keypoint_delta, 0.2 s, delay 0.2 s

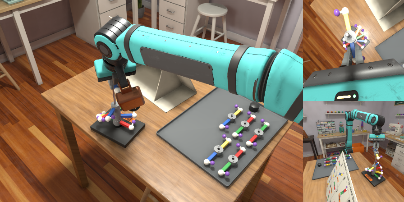R -117 529 678, -13 92 37, 94 0 34, 11. Camera 1524, 0 66 75, 100 0 0

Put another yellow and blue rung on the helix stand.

R500565500510500504489500496
